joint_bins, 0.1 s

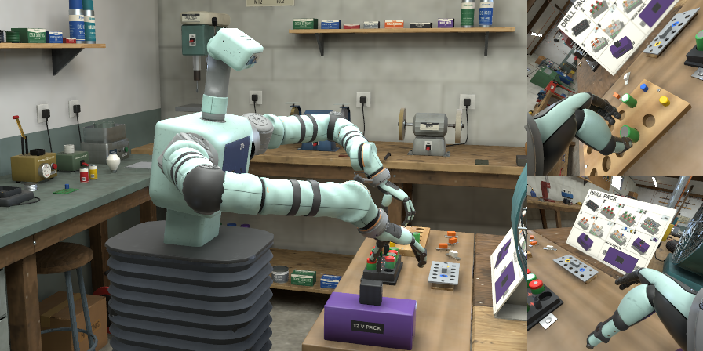R joints 64 78 -60 100 -95 43 -159, 558 -233 99, -9 50 -86, 99 17 0, 81, tips 13 -10 103, 18 89 104, 3 90 105. L joints 75 73 -72 123 72 -80 99, 501 214 67, 0 0 -100, -100 1 0, 34, tips 12 -16 104, 18 -63 105, 3 -63 105. Torso joints 229. Base. Camera 728 -1658 542, -31 93 -18, 95 31 0

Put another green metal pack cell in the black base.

128 128 128 128 128 128 128 255 128 128 128 128 128 128 128 128 128 126 128 128 128 126 129 129 109 128 128 128 128 128 128 128 128 128 128 128 128 128
